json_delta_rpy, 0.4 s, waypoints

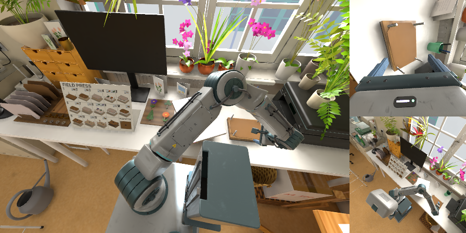R -442 -386 141, 3 -65 -76, 4 -76 65, 110. Base. Head -80 53. Camera -64 77 774, 10 -60 -80, -99 -17 0

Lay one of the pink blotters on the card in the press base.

{"arm": {"position": {"x": 0.3, "y": -1.2, "z": 17.6}, "rotation": {"roll": 8.3, "pitch": 0.7, "yaw": 0.1}}}
